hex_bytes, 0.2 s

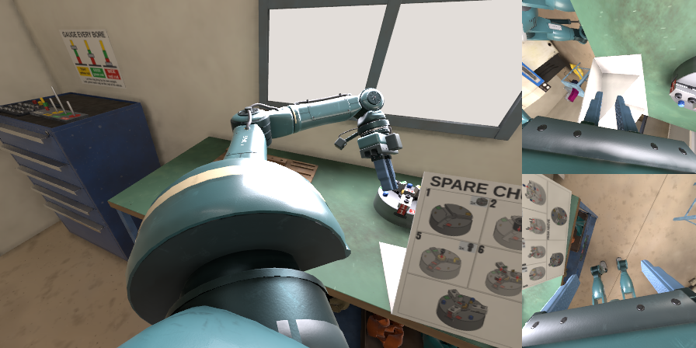R 451 154 -81, 0 100 0, 18 0 -98, 110. L 304 297 395, 18 72 -67, 75 33 57, 24. Base. Head 80 34. Camera 486, 0 56 83, 100 0 0

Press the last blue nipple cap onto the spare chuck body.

8008008008008008000007A56528416AF48B5B0C86800800800800800
